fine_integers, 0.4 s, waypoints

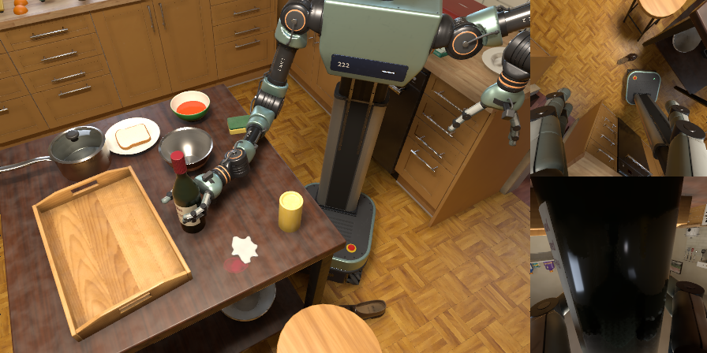R 664 -417 117, 91 -42 0, 42 91 0, 73, tips 0 -48 146, 12 38 147, -12 46 147. L 314 326 297, 0 0 -100, 0 -100 0, 126, tips 0 75 145, 12 -74 147, -12 -74 147. Camera 1201 0 974, -63 -19 -75, -29 96 0
66355,-41740,11744,3459,15468,-3423,7338,0,-4821,14611,1152,3838,14669,-1151,4614,14696,31388,32645,29699,-31415,-3,32,12610,0,7515,14544,1151,-7409,14653,-1151,-7409,14653

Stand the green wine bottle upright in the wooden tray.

66399,-41770,11686,3455,15468,-3425,6191,0,-4290,14610,1151,3062,14671,-1152,4003,14695,31382,32620,29612,-31412,-3,16,12610,0,7515,14544,1151,-7409,14653,-1151,-7409,14653
